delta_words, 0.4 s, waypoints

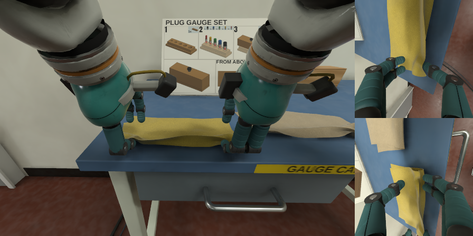R 102 149 226, 1 87 50, -1 50 -87, 37, tips 0 -28 146, 12 26 146, -12 26 147. L -86 146 224, -1 85 52, -1 52 -85, 36, tips 0 28 146, 12 -26 147, -12 -26 147. Base. Head 0 29. Camera 1043, 0 48 88, 100 0 0

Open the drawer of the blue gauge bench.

R up 4 near 5 close 1t500501500i500500500m500501500 L up 4 near 5 open 1i500500500m500499501 E500500
